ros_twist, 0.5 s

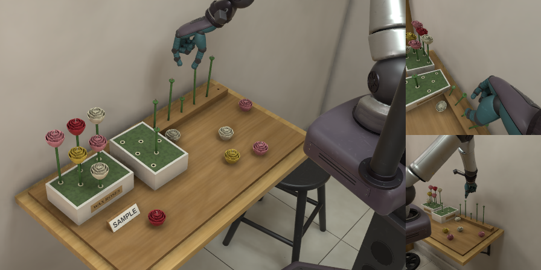R 545 205 1010, -12 14 -98, 76 65 0, 13, tips 15 27 125, 16 67 125, 6 44 74, -10 40 66, -21 39 60. Base. Camera -476 985 1848, 58 -49 -65, -59 -80 7

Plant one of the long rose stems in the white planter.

twist: {linear: {x: 0.060, y: -0.093, z: -0.047}, angular: {x: -0.17, y: -0.15, z: -0.01}}
gripper: {position: 0.013}
thumb: {thumb_x: 0.000, thumb_y: 0.000, thumb_z: 0.000}
index: {index_x: 0.000, index_y: 0.000, index_z: 0.000}
middle: {middle_x: 0.000, middle_y: 0.000, middle_z: 0.000}
ring: {ring_x: 0.000, ring_y: 0.000, ring_z: 0.000}
little: {little_x: 0.000, little_y: 0.000, little_z: 0.000}
cmd_vel: {linear: {x: 0.000, y: 0.000}, angular: {z: 0.000}}
